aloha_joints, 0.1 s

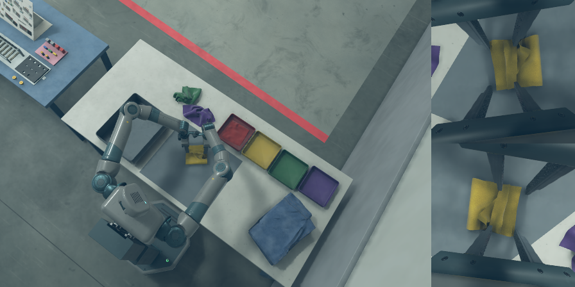R joints 90 4 -114 61 108 -75 -75, 672 -5 824, -15 -3 -99, 78 61 -14, 61. L joints 97 24 -122 94 104 -55 11, 606 98 824, -7 -15 -99, -77 -62 15, 62. Torso joints 698. Base. Camera 41 -405 2976, 31 16 -94, 57 -82 5
[1.695, 0.427, -2.133, 1.641, 1.807, -0.952, 0.185, 0.48, 1.568, 0.066, -1.996, 1.068, 1.891, -1.315, -1.307, 0.48, 0.698, 0.000, 0.000, 0.000]

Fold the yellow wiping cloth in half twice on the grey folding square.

[1.723, 0.409, -2.166, 1.667, 1.734, -0.943, 0.257, 0.55, 1.576, 0.097, -1.988, 1.130, 1.856, -1.240, -1.275, 0.55, 0.698, 0.000, 0.000, 0.000]
